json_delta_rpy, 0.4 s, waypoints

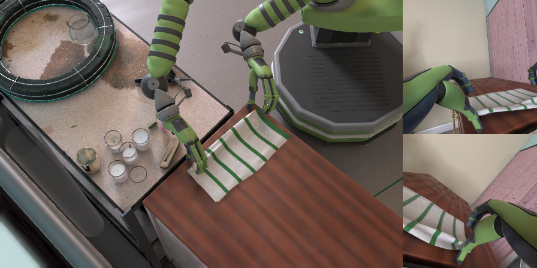R 685 -641 798, 49 16 -86, 71 49 50, 62, tips 17 -1 145, 23 76 144, 6 76 143. L 508 -447 802, 76 -7 -64, -57 -55 -61, 66, tips 14 4 144, 23 -77 144, 6 -77 143. Camera 1265 -570 2131, -45 -3 -89, 1 100 -4

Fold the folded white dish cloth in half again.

{"right": {"position": {"x": -15.0, "y": 26.6, "z": 30.9}, "rotation": {"roll": 0.1, "pitch": 7.1, "yaw": -8.9}, "grip": 0.48, "thumb": {"thumb_x": -1.9, "thumb_y": 5.2, "thumb_z": 0.9}, "index": {"index_x": -0.1, "index_y": 0.1, "index_z": -0.1}, "middle": {"middle_x": 0.0, "middle_y": 0.1, "middle_z": 0.0}}, "left": {"position": {"x": -12.0, "y": 50.4, "z": 35.9}, "rotation": {"roll": -2.3, "pitch": 7.1, "yaw": -1.6}, "grip": 0.52, "thumb": {"thumb_x": 0.4, "thumb_y": -5.4, "thumb_z": 1.0}, "index": {"index_x": 0.0, "index_y": -0.1, "index_z": 0.0}, "middle": {"middle_x": -0.1, "middle_y": -0.4, "middle_z": -0.1}}}
